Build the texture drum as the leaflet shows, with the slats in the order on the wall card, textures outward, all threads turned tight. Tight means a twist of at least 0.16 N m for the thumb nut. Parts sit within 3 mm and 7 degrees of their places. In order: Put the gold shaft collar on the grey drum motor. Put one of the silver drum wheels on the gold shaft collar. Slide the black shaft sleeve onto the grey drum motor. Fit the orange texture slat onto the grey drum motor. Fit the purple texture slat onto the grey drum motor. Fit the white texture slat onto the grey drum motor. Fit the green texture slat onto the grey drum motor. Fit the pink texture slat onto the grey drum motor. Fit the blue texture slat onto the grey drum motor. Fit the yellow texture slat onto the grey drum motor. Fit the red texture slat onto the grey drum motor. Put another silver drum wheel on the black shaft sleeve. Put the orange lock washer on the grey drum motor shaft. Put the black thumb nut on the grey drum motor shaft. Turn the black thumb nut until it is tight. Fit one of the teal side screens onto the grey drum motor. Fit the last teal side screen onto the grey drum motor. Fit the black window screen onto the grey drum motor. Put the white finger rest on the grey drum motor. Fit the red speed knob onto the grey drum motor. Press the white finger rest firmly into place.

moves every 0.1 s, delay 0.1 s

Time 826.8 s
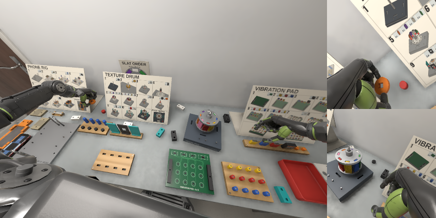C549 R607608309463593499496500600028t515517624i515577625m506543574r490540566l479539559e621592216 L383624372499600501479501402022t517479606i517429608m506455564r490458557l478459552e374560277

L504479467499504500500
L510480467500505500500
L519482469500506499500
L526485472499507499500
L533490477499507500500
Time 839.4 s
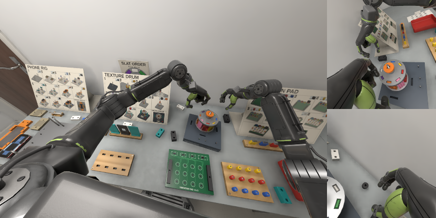C549 R586614360492600499492501600043t515518624i523576625m507576625r490540566l479539560e603592266 L539602343507598480405500469030t516484608i516422608m506457574r490460566l479461560e445580321

R486514522502500495500 L471503502495489498500
R488515517501500496500 L470506502495488498500
R492513511 L471506501496488498500
R494513508501500498500 L470507502496488498500
R495514506 L470507503496488498500
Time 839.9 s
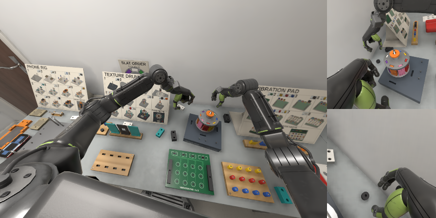C549 R580622371499600499492501600044t515517624i523576625m507576625r490540566l479539560e595591274 L523604344516595473414500449030t516484608i516422608m506457574r490460566l479461560e429585316

R497515504 L470507503496488498500
R499516502 L471506502496489497500
R499517501 L472506502497489497500
R499516501 L474506501497490498500
R499515501 L480504501498492498500
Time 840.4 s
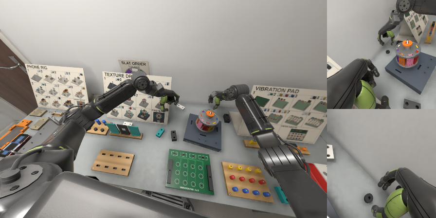C549 R579631374500600500492500600044t515517624i523576625m507576625r490540566l479539560e592594275 L507608346527592472428500431030t516484608i516422608m506457574r490460566l479461560e413588308

R498513501 L487502500498494499500
R499507500 L494500499
hold
L500499499
R501499499
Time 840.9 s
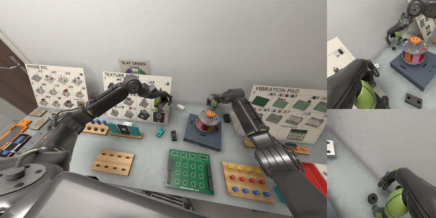C549 R578637374500600500492500600044t515517624i523576625m507576625r490540566l479539560e590595275 L501610346532591472434500425030t516484608i516422608m506457574r490460566l479461560e407589304

hold
hold
hold
R499498499 L501499499
hold
R499498499 L501500499
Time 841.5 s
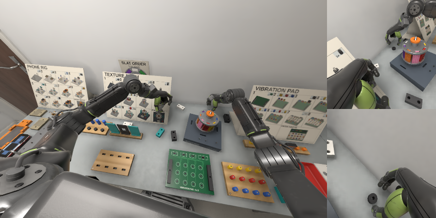C549 R578637375500600500492500600044t515517624i523576625m507576625r490540566l479539560e590595275 L501610346531591472434499425030t516484608i516422608m506457574r490460566l479461560e407589305

hold
hold
hold
R501504499
R503511500500499500500
R503514500500498500500
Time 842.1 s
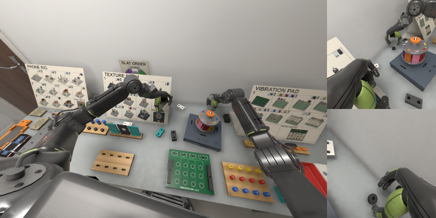C549 R578637375500600500492500600044t515517624i523576625m507576625r490540566l479539560e590595275 L502610346531591472434499425030t516484608i516422608m506457574r490460566l479461560e407589305

R502512500500498500500
R501510500
R501509499500499500500
R501507499
R501505499
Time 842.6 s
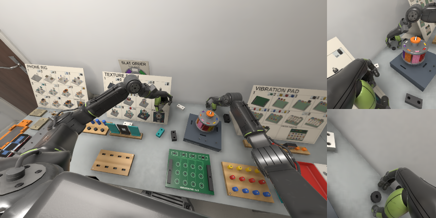C549 R579644375500600500489500599044t515517624i523576625m507576625r490540566l479539560e588596276 L502610346531591472434499425030t516484608i516422608m506457574r490460566l479461560e407589305

R501505499
R500505499
hold
hold
R500499498
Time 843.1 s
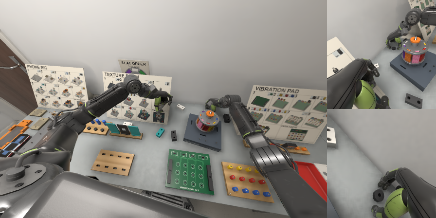C549 R580647375500600500489500599044t515517624i523576625m507576625r490540566l479539560e587596276 L502610346531591472434499425030t516484608i516422608m506457574r490460566l479461560e407589305

hold
hold
R500499499
R500500499
hold
hold
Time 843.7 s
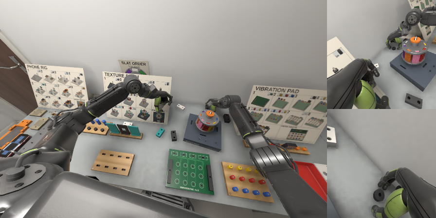C549 R580648375500600500489500599044t515517624i523576625m507576625r490540566l479539560e587597276 L502610346531591472434499425030t516484608i516422608m506457574r490460566l479461560e407589305

hold
Rt500505500i500496500m500496500
hold
Ri500496500m500496500
Rt500503500i500496500m500496500
Rt500503500m500496500
Ri500496500m500496500
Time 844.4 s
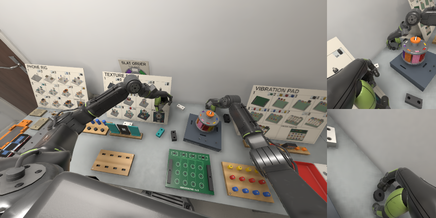C549 R580648375500600500489500599034t515522624i523571625m506571625r490540566l479539560e587597276 L502610346531591472434499425030t516484608i516422608m506457574r490460566l479461560e407589305

Rt500503500i500497500m500496500
Rt500503500i500497500m500496500
Rt500503500i500497500m500496500
Rt500503500i500496500m500496500
Rt500498500m500501500
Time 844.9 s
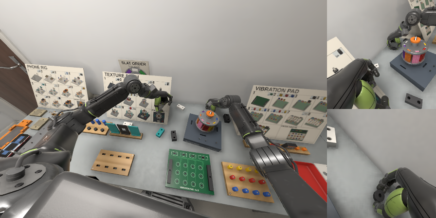C549 R580648375500600500489500599025t515526624i523567625m506565625r490540566l479539560e587597276 L502610346531591472434499425030t516484608i516422608m506457574r490460566l479461560e407589305

Rt500506499i500499500m500498499r500500499l500500499
Rt501514497i499496499m500495498r500500497l500500497
Rt501518495i499495498m499493497l501500497
Ri499493498r500500497
R501496499t501516495i499491497m500491497r500500497l501501498
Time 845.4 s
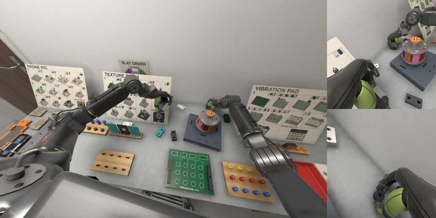C549 R580648375500600500489500599022t516528624i523566625m506564625r490540564l479539557e587597276 L502610346531591472434499425030t516484608i516422608m506457574r490460566l479461560e407589305

R501490499l500500498
R500486499i499490497m500490497r500500497l500500498
R500485498t501517495l500500498
R501483498r500501497l500501498
R501478498500499500500t501518495l500501498
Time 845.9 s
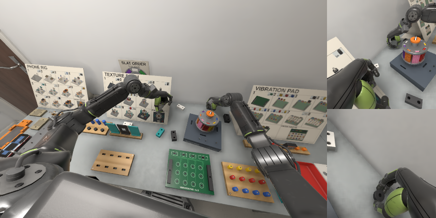C549 R580643375500600500489500599021t516528624i524565625m506564625r490540560l479540554e588596276 L502610346531591472434499425030t516484608i516422608m506457574r490460566l479461560e407589305

R500472498r500501498l500501498
R500466498500499500500
R500461499500498500500
R499459499500498500500r499501499l500501499
R497458497500496500500
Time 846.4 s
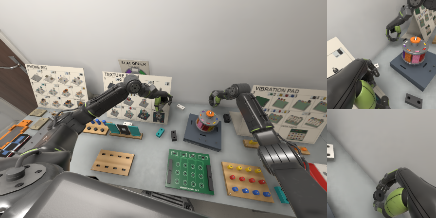C549 R580628375500600500487500599021t516528624i524565625m506564625r490541557l478541552e592591277 L502610346531591472434499425030t516484608i516422608m506457574r490460566l479461560e407589305

R496460495500494500500
R495462491500490500500r500501499
R492464487500486501500
R491470484500483501500
R491476484500482500500
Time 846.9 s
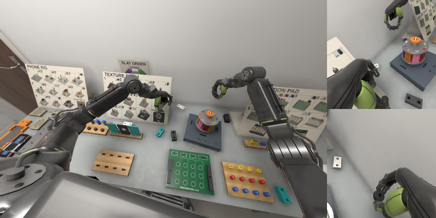C549 R577607372500600500471500596021t516528624i524565625m506564625r490542556l478542551e595584279 L502610346531591472434499425030t516484608i516422608m506457574r490460566l479461560e407589304

R492482484499483500500e506490500
R492485485499483500500
R492489486500482500500
R493494487500482501500
R494497487500483501500
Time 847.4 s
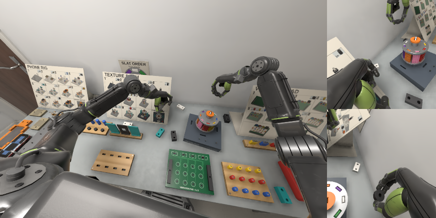C549 R572598364501600500441500581021t516528624i524565625m506564625r490543556l478542551e598581278 L502610346531591472434499425030t516484608i516422608m506457574r490460566l479461560e407589304

R494499487500483500500
R494500487500483500500
R494500488499482500500
R494500488499482500500
R494500488500482500500
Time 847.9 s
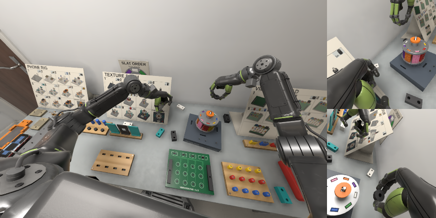C549 R569598357500600500418500557021t516528624i524565625m506564625r490543556l478542551e598580279 L502610346531591472434499425030t516484608i516422608m506457574r490460566l479461560e407589305

R494500488500483500500
R493499488500483500500
R493499488500482501500
R493500488500482500500
R494500487500483500500
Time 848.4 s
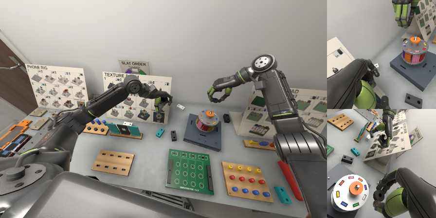C549 R566598351500600501404500527021t516529624i524565625m506564625r490543556l478542551e597579280 L502610346531591472434499425030t516484608i516422608m506457574r490460566l479461560e407589304

R494499486499483500500
R494499487499483500500e500491504
R493499488500482500500e503488503
R494500488500483500500e502489503
R494500488500483500500e500490503
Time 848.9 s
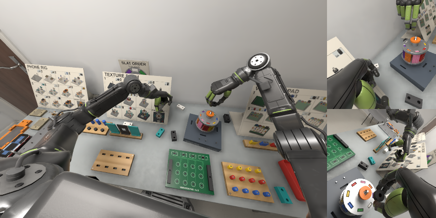C549 R562598345500600500400500494021t516529624i524565625m506564625r490543556l478542551e596576282 L502610346531591472434499425030t516484608i516422608m506457574r490460566l479461560e407589305

R495500489500484500500e500489503
R496500490500486500500e500490503
R497501492499489500500e500492503
R498503494500493500500e500495502
R499505496500497500500e500499500
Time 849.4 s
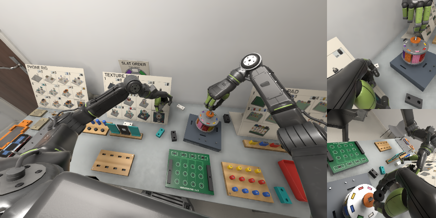C549 R560599340500600500406500466021t516529624i524565625m506564625r490543556l478542551e597571283 L502610346531591472434499425030t516484608i516422608m506457574r490460566l479461560e407589304

R499507498e499501500
R500508498
hold
hold
hold
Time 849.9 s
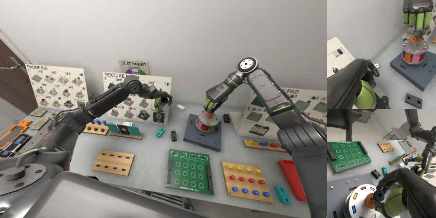C549 R559603339500600500407500464021t516529624i524565625m506564625r490543556l478542551e598572282 L502611346531591472434499425030t516484608i516422608m506457574r490460566l479461560e407589304

R501500500501499501500
R502502501502499502500
R502503501502500502500
R503502500502501501500
R502500500
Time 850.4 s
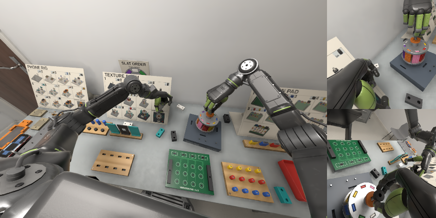C549 R560604340498600502407499463021t516529624i524565625m506564625r490543556l478542551e598573282 L502611346531591472434499425030t516484608i516422608m506457574r490460566l479461560e407589304

hold
hold
hold
R500500498
R500501498
R500501498m500490496
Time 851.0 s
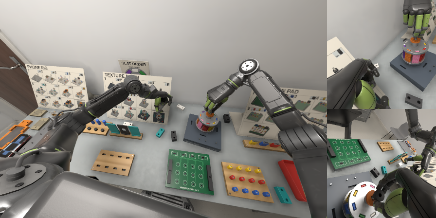C549 R560604340498600503407499463021t516529624i524565625m506564625r490543556l478542551e598573281 L502611346531591472434499425030t516484608i516422608m506457574r490460566l479461560e407589304

R500501498
R500501498
hold
R500500498
hold
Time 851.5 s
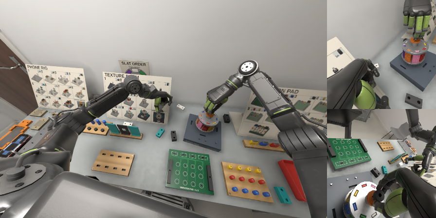C549 R560605340498600503407499463021t516528624i524565625m507564625r490543556l478542551e599574281 L502611346531591472434499425030t516484608i516422608m506457574r490460566l479461560e407589304

hold
hold
hold
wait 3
R500500498
R500501498
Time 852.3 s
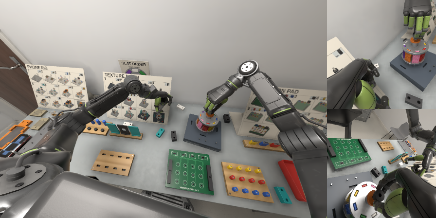C549 R560605340498600503407499463021t515528624i524565625m507563625r490543556l478542551e599574281 L502611346531591472434499425030t516484608i516422608m506457574r490460566l479461560e407589304

R500502499
hold
hold
hold
R500500499
R500501499
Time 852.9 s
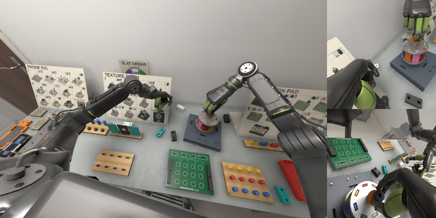C549 R560606340498600503407499463021t515528624i524565625m507563625r490543556l478542551e598574281 L502611346531591472434499425030t516484608i516422608m506457574r490460566l479461560e407589304

R500501499
R500501499
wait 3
R500501499
hold
hold
R500501499500503501500t502519494i498492498
